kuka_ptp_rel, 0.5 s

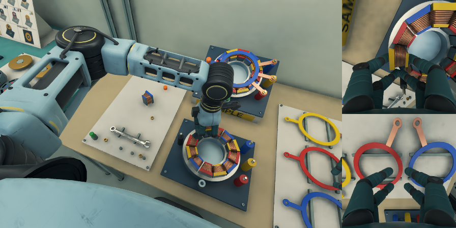R joints 114 88 -125 116 -94 79 28, 388 -396 966, 0 0 -100, -100 0 0, 21, tips 19 -19 131, 19 19 131, -19 18 131, -19 -19 131. L joints 86 24 -97 105 83 -83 113, 404 23 963, 1 0 -100, -87 -50 -1, 26, tips 18 21 130, 19 -22 131, -19 -4 131, -19 6 130. Torso joints 759. Base. Camera 119 25 1447, 51 21 -83, 38 -93 0

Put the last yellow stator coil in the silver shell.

L: PTP_REL {A1 -0.57, A2 -0.28, A3 -0.35, A4 -0.48, A5 -0.40, A6 0.38, A7 -0.29}
L: GRIP(11.3)
